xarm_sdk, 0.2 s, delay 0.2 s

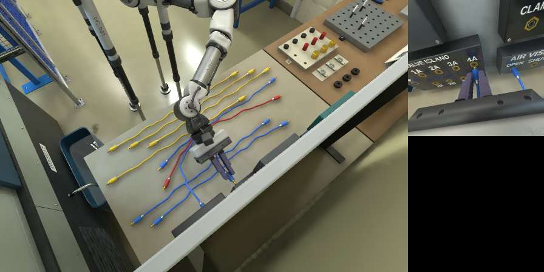R 960 -104 141, 87 3 -49, 3 -100 0, 14. Base. Camera 1066 -259 769, -35 24 -90, 58 82 -1
arm.set_servo_cartesian([960.3, -103.6, 141.3, 179.6, -60.5, 2.4])
arm.set_gripper_position(106)
base.move(0.0, 0.0, 0.0)

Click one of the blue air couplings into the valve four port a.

arm.set_servo_cartesian([970.6, -103.8, 142.1, 179.5, -60.5, 2.4])
arm.set_gripper_position(4)
base.move(0.1, 0.0, 0.0)
